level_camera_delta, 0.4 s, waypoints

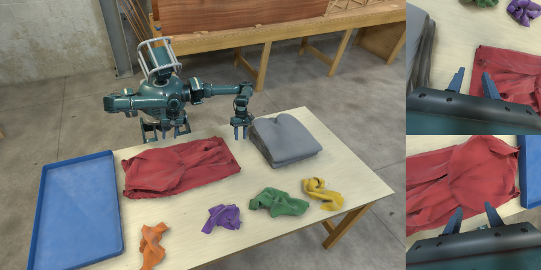R -176 914 922, -19 96 -19, -93 -24 -29, 50. L 214 977 977, 2 90 -43, -95 -11 -29, 40. Base. Camera 1938, 0 70 71, 100 0 0

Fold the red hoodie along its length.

R465477504507500493500 L500500500500500500500 B500500500
